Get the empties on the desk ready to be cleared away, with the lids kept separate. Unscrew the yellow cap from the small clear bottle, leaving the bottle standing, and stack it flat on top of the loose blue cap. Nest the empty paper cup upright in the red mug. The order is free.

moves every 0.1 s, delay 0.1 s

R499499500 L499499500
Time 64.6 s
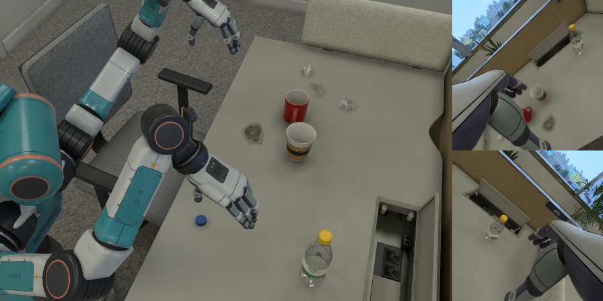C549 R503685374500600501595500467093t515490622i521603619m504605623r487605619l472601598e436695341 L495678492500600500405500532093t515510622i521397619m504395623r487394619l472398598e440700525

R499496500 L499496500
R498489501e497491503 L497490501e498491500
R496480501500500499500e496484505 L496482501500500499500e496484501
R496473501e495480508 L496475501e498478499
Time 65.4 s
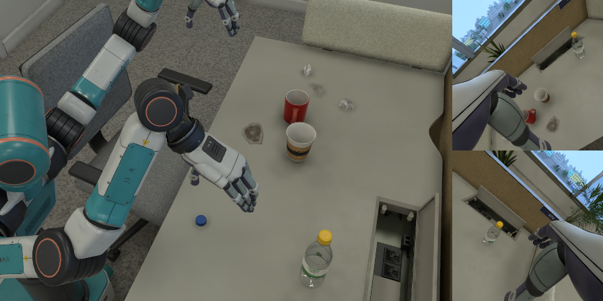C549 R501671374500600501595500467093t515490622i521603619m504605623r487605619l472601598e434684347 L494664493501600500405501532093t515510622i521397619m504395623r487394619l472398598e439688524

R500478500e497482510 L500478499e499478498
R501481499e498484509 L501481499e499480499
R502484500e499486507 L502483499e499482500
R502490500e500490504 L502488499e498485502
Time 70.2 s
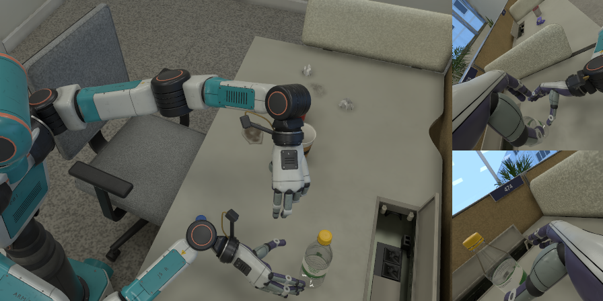C549 R541745374590533529530500405093t515490622i521603619m504605623r487605619l472602598e427749338 L532707392499600500495500600058t515489622i524416623m506416623r491468578l482468570e472688458

hold
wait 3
R500498499 L499498500
hold
hold
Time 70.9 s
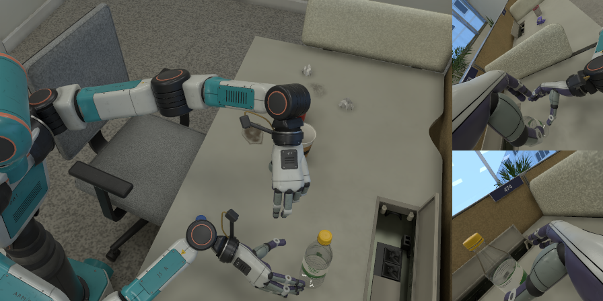C549 R541745374590533529530501405093t515490622i521603619m504605623r487605619l472602598e427749338 L532706393500600500494500600058t515489622i524416623m506416623r491468578l482468570e472688458

hold
R506503503t500502500i500499501m500498500r500498500l500499501
R514506505t500505500i500496501m500495500r500495500l500497502
R520507508m500495500
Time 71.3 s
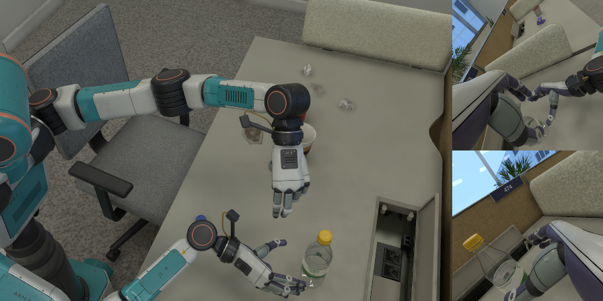C549 R542745374590533528530501405093t515491622i521603619m504605623r487605620l472601599e427749339 L532706392500600500494500600058t515489622i524416623m506416623r491468578l482468570e472688458

R522508508t500504500i500497501m500496500r500496500l500497502
R523510509
R524510510e512488525
R521508509t500501500i500501500e512486523
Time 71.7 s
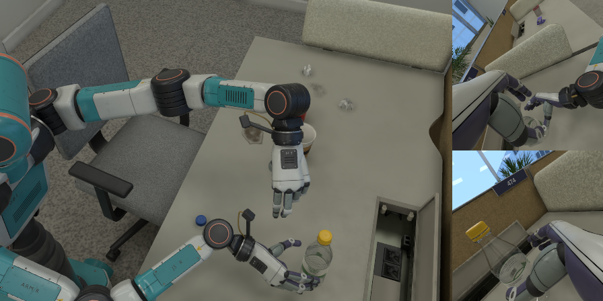C549 R552749377590533529530501405089t515496622i521599620m504599623r488599620l472597601e432747348 L532706392500600500494500600058t515489622i524416623m506416623r491468578l482468570e472688458

R517506507t500507500i500499500m500498500e510486519
R512505506t500501500m500499500e508487515
R509503504t500499500e506490511
hold
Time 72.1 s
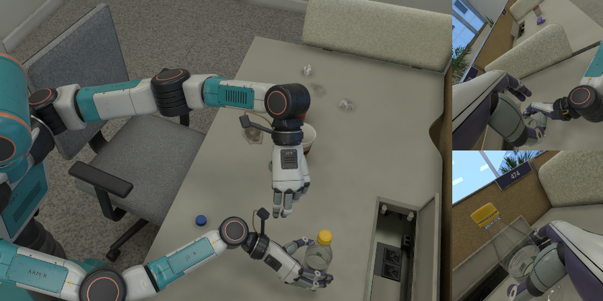C549 R560753380590532529530501405084t515500622i521598621m504598623r488599620l472597601e436741356 L532706393500600500494500600058t515489622i524416623m506416623r491468578l482468570e472688458

Rt500498500
hold
hold
hold
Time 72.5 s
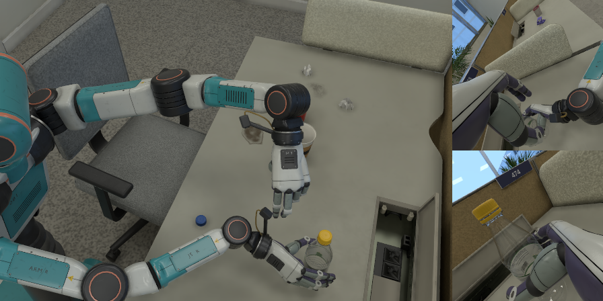C549 R561753380590533528530501405087t515497622i521598621m504598623r488599620l472597601e437740357 L532706393500600500494500600058t515489622i524416623m506416623r491468578l482468570e472688458

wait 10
R500499501
hold
hold
hold
hold
Rt500502500i500485503m500497500r500498500l500498501
R500499500500500501500t500505500i500481503m500494500r500495500l501496502e502495499
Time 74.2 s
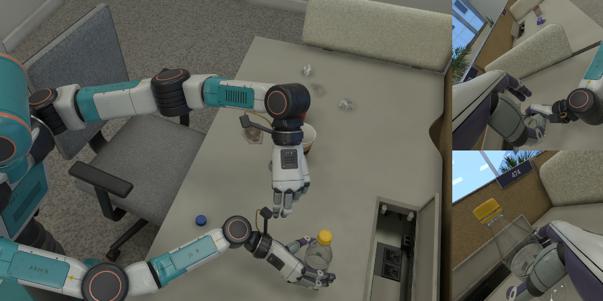C549 R561753381590533528530501405086t515497622i521598621m504598623r488599620l472597601e437739358 L532706393500600500494500600058t515489622i524416623m506416623r491468578l482468570e472688458

R501499500t500508500i500481502m500491500r500492500l501493503e502492499
Rt500510500i500489500m500490500r500490500l500492503e502494499
Rt500511500i500494500m500489500r500489500l500491503
R500500500t500509500i500496500m500489500r500489500l500490503e501496498
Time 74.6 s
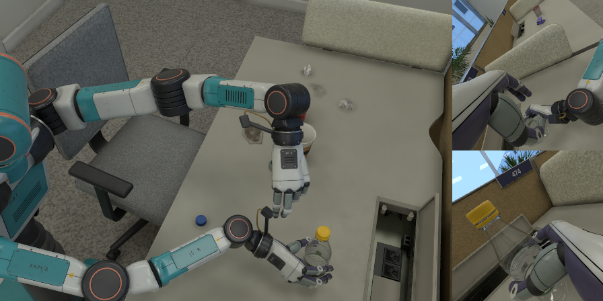C549 R562753381590533529530501405062t515506622i521576623m504587623r488589620l472589604e438737357 L532706393500600500494500600058t515489622i524416623m506416623r491468578l482468570e472688458

R499500500t500496500m500489500r500489500e501494498
Rt500501500i500492499m500500499r500489500l500492502e501495498
R499501500t500513499i499487498m500501499l500492501
Rt501526497i499486498m500499499r500497499e501497498
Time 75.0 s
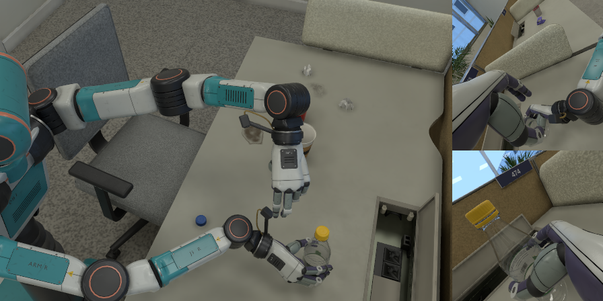C549 R562753381590533528530501405056t516505622i521573623m504579623r488577620l472578607e438735357 L532706393500600500494500600058t515489622i524416623m506416623r491468578l482468570e472688458

Rt500528495i499485497m500496499r500495499
Rt499525495i500483497r500495499e501495498
Rt498523496i500481497l501498500
R500500500i500480497
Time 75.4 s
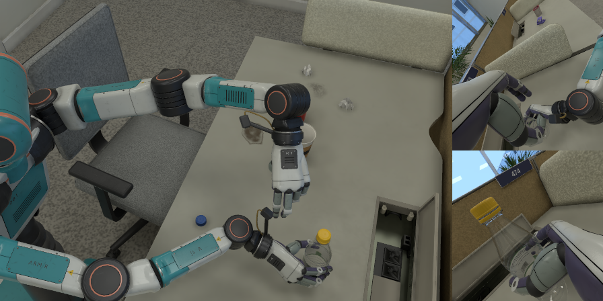C549 R562753381590533528530501405052t517510623i521576623m504578622r487578620l472576607e439734356 L532706393500600500494500600058t515489622i524416623m506416623r491468578l482468570e472688458

Rr501495499
hold
Rt496523495
hold
Lt500498500i500501500m500502500
R499498500 L500501501500501500500t500494500i500504500m500505500
R497496501 L500502501500502500500
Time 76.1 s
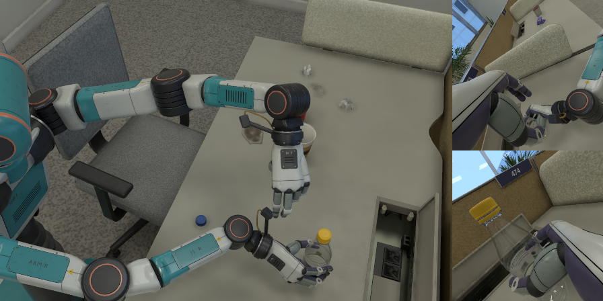C549 R562753381590533529530501405052t517510623i521576623m504578622r488578619l472576607e439734356 L532706393500600500494500600056t515488622i524417623m506417623r491468578l482468570e472688458

R492494503 L499503500500503500500i500504500m500504500
R486494507 L499504500500503500500t500499500
R479496509 L499505500500504500500t500501500i500499500m501500500
R473499511 L499507500500505500500t500495499i500504500m500504499r500501498l501500499
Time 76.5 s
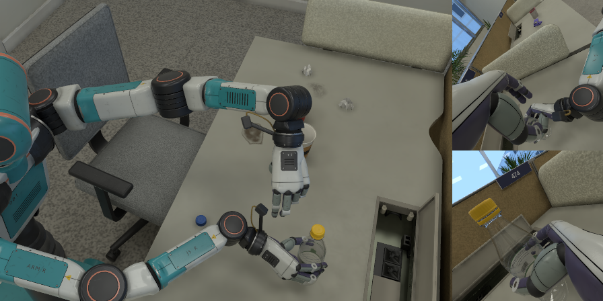C549 R557752383590533528530501405052t516510623i521576623m504579622r488579619l472577607e438734353 L532708393500600500499500600047t515483622i523421623m506422623r491468578l482468570e472689457

R468501512 L499508500500505500500t500501500i500501500m500501500r500500499l501500500
R467500514 L499507501500506500500t500499500m500501500
R468500514 L499507501500506499500t500502500m500498501
R470500512t497522495m500497500r500495500l502496501 L499508500500506499500m500499500
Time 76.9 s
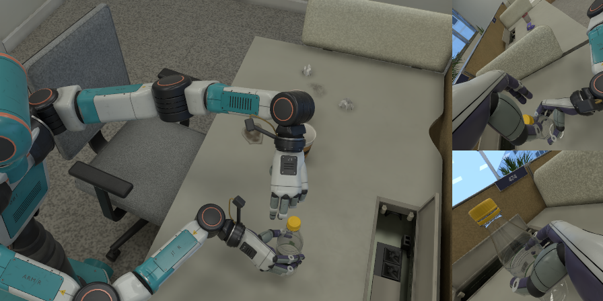C549 R544752388590533528530501405052t516510623i521576623m504579622r488579619l472577607e434740345 L532711393500600500507500600045t515482622i524422623m506423623r491468578l482468570e472690456

R476501508 L500508500500506500500m500499500
R484502506 L500508500500505500500
R491503503l501498500 L500511501
R496503502 L500514501
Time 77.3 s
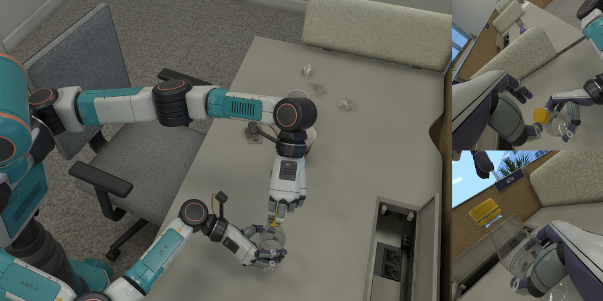C549 R535753392590533528530501405052t515510623i521576623m504579622r487579620l473577607e431744342 L532715393500600500515500599046t515483622i524422623m506422623r491468578l482468570e472692453

L500516501
L500517500
L500514500
L500510500
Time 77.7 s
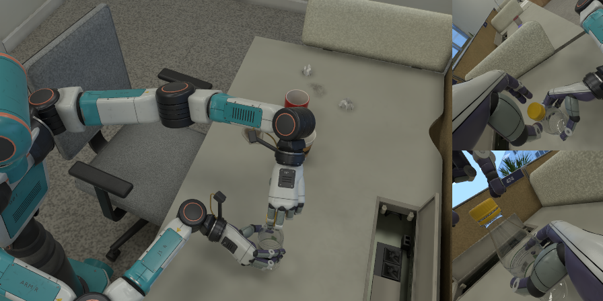C549 R534753392590533528530501405052t515510623i522576623m504579622r487579620l473577607e431745342 L532723393500600500515500599047t515483622i524422623m506422623r491468578l482468570e473697457

hold
hold
Rr501494499l500497500 L499499500
hold
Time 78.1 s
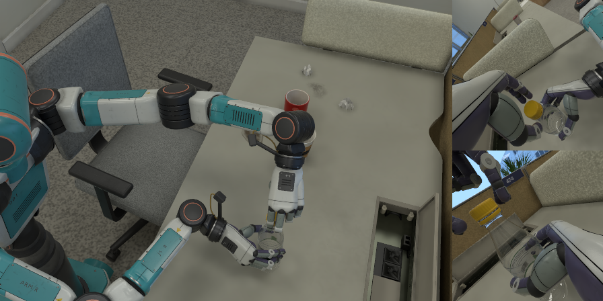C549 R534753392590533528530501405052t515510623i522576623m504579622r488579620l473577607e431745342 L532724393500600500515500599047t515483622i524422623m506422623r491468578l482468570e474698457

L500500500
Rl500496501
Lt500499500i500502500m500502500
L498500500t500495500i500505500m500505500
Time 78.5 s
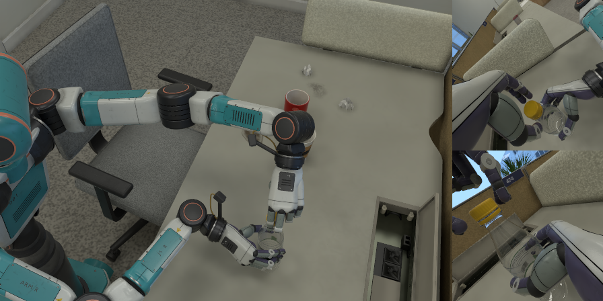C549 R534753392590533528530501405052t515510623i522576623m504579622r488579620l472577607e431745342 L532725393500600500515500599046t515483622i524422623m506422623r491468578l482468570e474699458

Rl501497500 Lt500492500i500509500m500508500e500497503
L497500501t500489500i500510500m500510500
Lt500490500i500511500m500511500
L498500501t500490500i500507500m500505500
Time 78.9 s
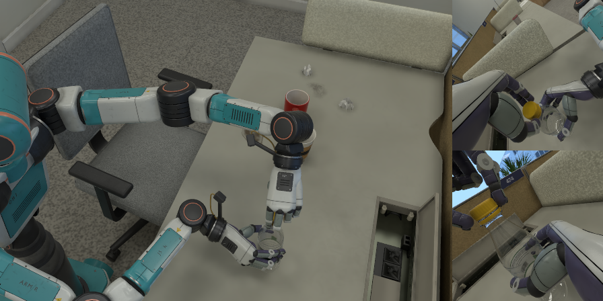C549 R534753392590533528530501405052t515510623i522576623m504579622r488579620l472577607e431744342 L531725393501600500515500599028t515474622i524432623m506431623r491468578l482468570e474698459

L499500500t500496498i500504499m500502499
L499501500500501501500t502484494i499508498m500507496r500501497l501500498
Lt503474489i498514496m499513494r500501496l501501496
L499500500500500500500t503471488i498516495m499514494r500501496l502501496
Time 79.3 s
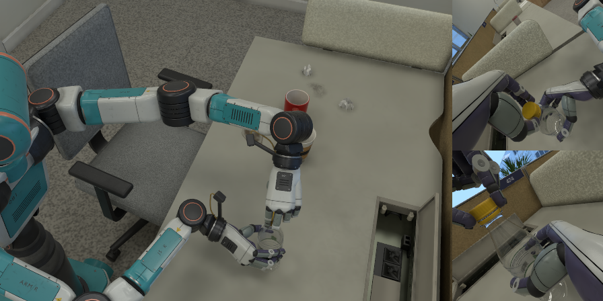C549 R534753392590533528530501405052t515510623i522576623m504579622r488579620l473577607e431744342 L531725393500600500516500599025t515473622i524434623m506433622r491469577l482468569e474698459

L499499500t503471488i497517495m499515494r500501496l502501496
Lr500501496l502500496
Lr500501496l501501496
Lr500501496l501501496
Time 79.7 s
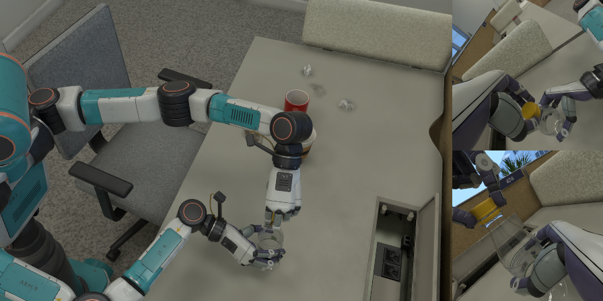C549 R534753392590533528530501405052t516510623i522576623m504579622r488579620l472577607e431744342 L531725393500600500515500599023t515472622i524435623m505434622r491470573l484469563e474698460

Lr500501496l500500497
L500499500500499500500m501514495r500501496l500500498
L500499500500492500500r500501496l500500498
L500499500500484500500r500500496l500499498
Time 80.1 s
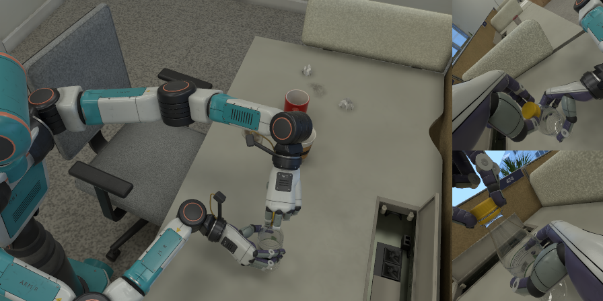C549 R534753392590533528530501405052t516510623i522576623m504579622r488579620l472577607e431744342 L531725393500600500513500599023t515473622i523435623m506434622r492471569l483470559e474698460

L499499500500477500500
L499499500500470500500i498516496m499516494r500500497
L499499500500462500500t508471488r500500497e495492532
L500499500500456500500e494486526
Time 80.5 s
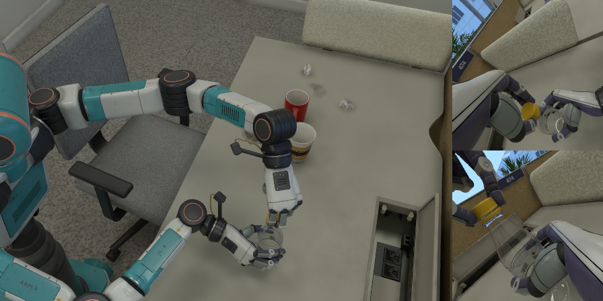C549 R534753392590533529530501405050t515511623i522575623m504578622r488578619l473577607e431744342 L530725393500600500475500597022t509472621i524436623m507433623r492471566l483469557e474699471

L500499500500454500500t514472488i497513496m498518492e495484515
Rt499521496i499482497l499496500 L500499500500454500500e496483505
L500499500500452500500t518471488e497481494
Rt500521495r500496500l499498500 L500499499500451500500e499481483
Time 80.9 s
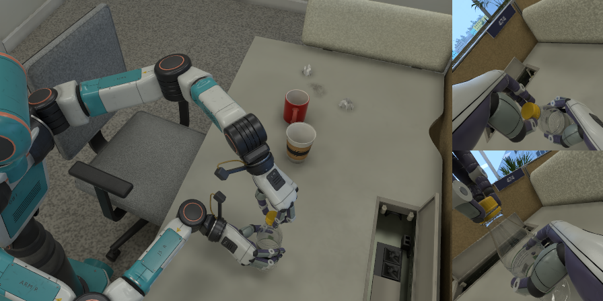C549 R534753392590534529530501405050t515511623i522574623m504577622r488578619l472577607e431744342 L530725393500600500420500559023t514472622i524435623m505434623r492471565l483469556e472693478

Rm500499500l500496501 L500499499500451500500t506472488i497518495m501515494e500483472
L500499499500451500500e500486464
L500499499500451500500t500472488m500512495e499488457
L500499498501452500500
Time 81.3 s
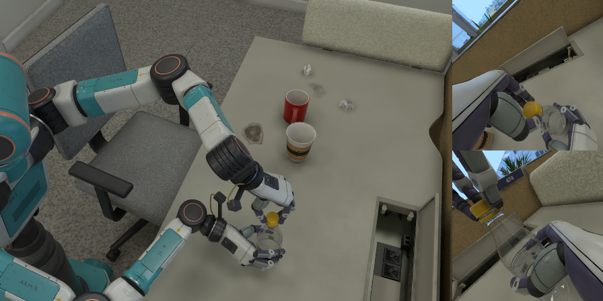C549 R534753392590533529530501405050t516511623i522575623m504577622r488577620l472576608e430744342 L530725392500600499400500490023t520472622i523434623m506435622r492471565l483469556e471686468

Rt498522495r500495499 L500499498501452500500
L499499499501452500500
L498499500501461500500
L498499500500474501500t501472488i498518495m501513494
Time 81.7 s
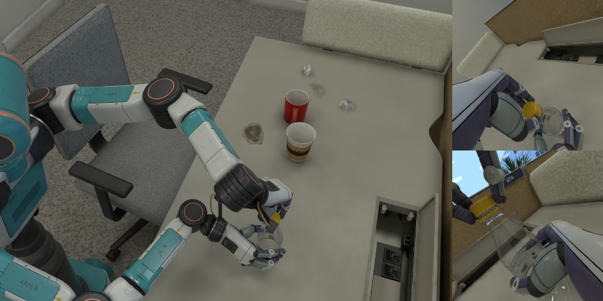C549 R534753392590534529530501405050t516511623i522575623m504577622r488577619l472576608e431744342 L530724392501600500430500428023t518472622i523434623m505435623r492471565l483469556e469685446

L499499500500486501500
L499499500
hold
hold
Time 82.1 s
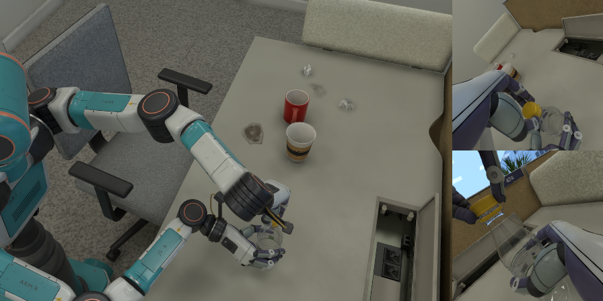C549 R534753392590534528530501405050t516511623i522574623m504577622r488577619l472576608e431744342 L530724391500600500444500417023t516472622i524434623m506434623r492471565l483469556e467687436

Lt501476491i498515496m499513495
Lt500490497i499506499m500505498r500500499
Lt500501500i500499500m500499500r500500499l499500500
Lr499500500l500500499
Li500499500m500499500r499500500l501500500
Lt500500499i500499500m500499500r501500500l501500500
Lt500501500i500498500m500498500r501500500
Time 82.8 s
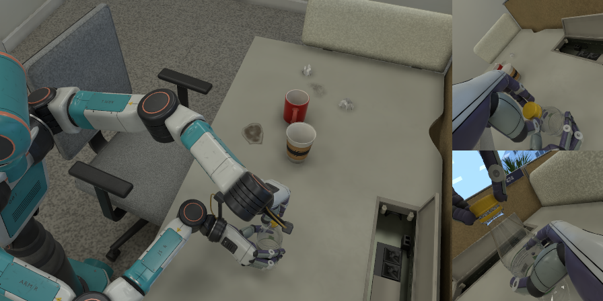C549 R534753392590534528530501405050t516511623i522575623m504577622r488577619l472576608e430744342 L530724391500600500444500417028t516475622i524432623m506432623r492471565l483469556e467687436

Lt500505500i500494500m500494500r500500503l500500502
Lt500508500i500492500m500492500r499499506l500500508
Rt496522495r500496500l501497500 Lt500506500m500494500l500500506
Lt499502500l499499507
Lr500499503l499500503
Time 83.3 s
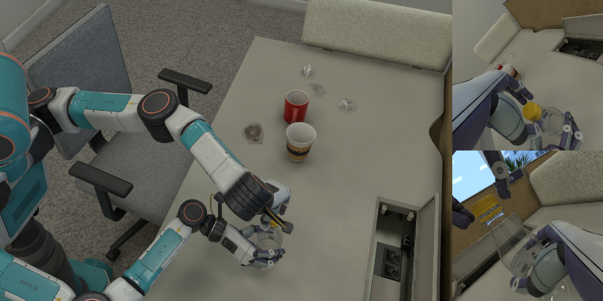C549 R534753392590534528530501405050t516511623i522575623m504577622r488577619l472576608e430744342 L530724392500600500444500417042t516481622i524424623m506424623r491471571l483469561e467687436

Lr500499503l500500506
Lr500499503l500500505
L500500500r500499503
Lr500499503
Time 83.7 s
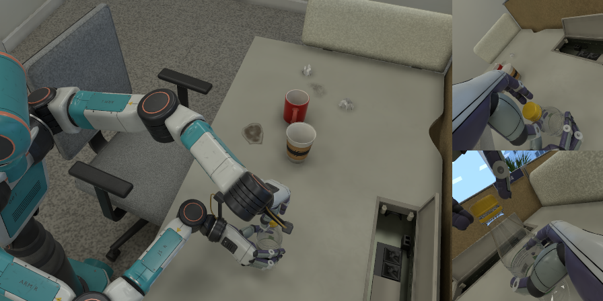C549 R534753392590533529530501405050t516511623i522575623m504577622r488577620l472576607e430744342 L530724392500600500444500417043t515481622i524424623m506424623r491469575l482469567e467687436

Ll500499502
L499499500500507500500l500499502
L499499500500516500500e505494523
L500499501500531500500e507492539
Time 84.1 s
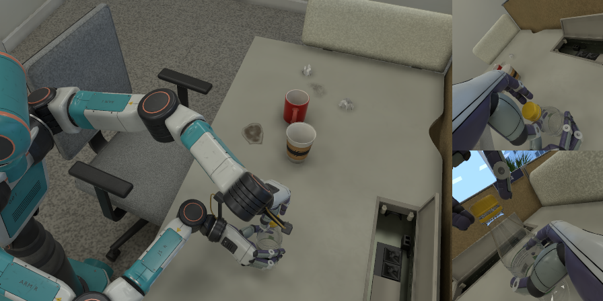C549 R534753392590533529530501405050t516511623i522575623m504577622r488577620l472576607e430744342 L530724391500600500441500420043t515481622i524424623m506424623r491468578l482468569e468687438

L500500500500544500500e507495553
L499499501499551500500e506498557
L499500501499553500500e504504555
L499498500499553500500e501509550
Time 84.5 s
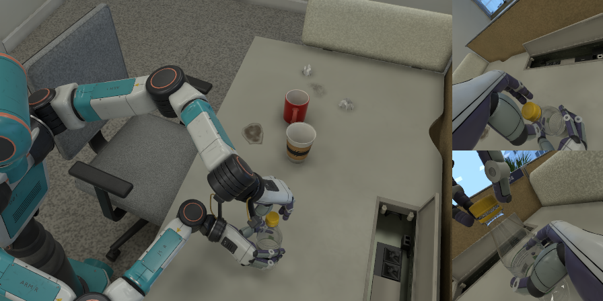C549 R534753392590533529530501405050t515511623i522575623m504577622r488577620l472576607e431745342 L530725392500600501406500467043t515481622i524424623m506424623r491468578l482468570e471684458

L499499500499553500500e500513541
L500500500499551501500
L501499501499549500500
L501500501499548500500
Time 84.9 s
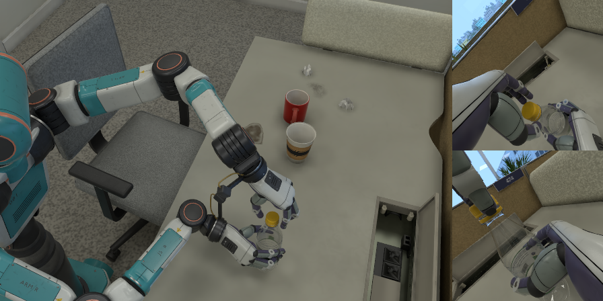C549 R534753392590533529530501405050t515511623i522575623m504577622r488577620l472576607e431745342 L530724392500600501410499543043t515481622i524424623m506424623r491468578l482468570e471689475

L501500500499547500500
L501500500499546500500
L500500500500547500500
L500500500500545500500
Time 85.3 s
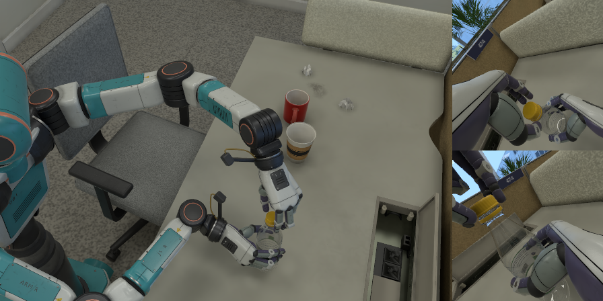C549 R534753392590533529530501405050t515511623i522575623m504577622r488577620l472576607e431745342 L531724393500600500452500588043t515481622i524424623m506424623r491468578l482468570e473698475

L500500499500536500500
L499500500500524500500
Rt498522495i499482497r500495499 L499499500500512499500
hold
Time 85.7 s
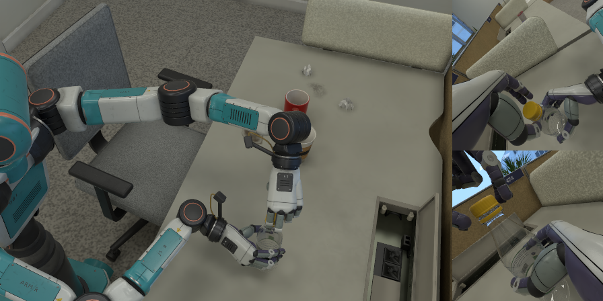C549 R534753392590533529530501405050t515511623i522575623m504577622r488577620l472576607e431745342 L531725392499600500512500599043t515481622i524424623m506424623r491468578l482468570e474699460

hold
L500500501
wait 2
L500500500
hold
L500500500
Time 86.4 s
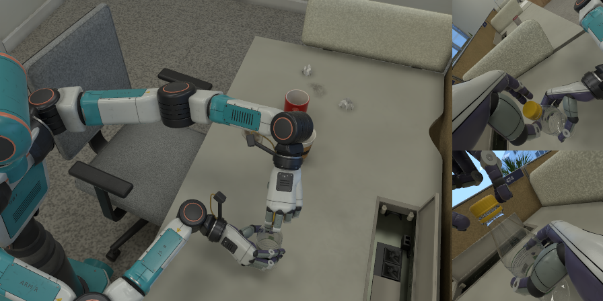C549 R534753392590533528530501405050t515511623i521575623m504577622r488577620l472576607e431745342 L531725393500600500515500599043t515481622i524424623m506424623r491468578l482468570e474698459

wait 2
L499499501t500498500i500505500m500503500
L498498501t500495500i500508500m500506500
L498498501t500492500i500508500m500509500
L498498500t500490501i500508500m500506500
